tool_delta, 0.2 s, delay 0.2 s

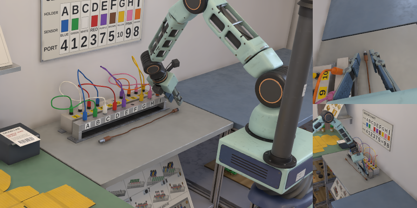R 146 791 1920, 40 72 58, 82 1 -58, 31. Base. Camera 855, 4 39 92, 100 -9 0

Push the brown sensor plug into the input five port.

R497500506500502499500 B500500500
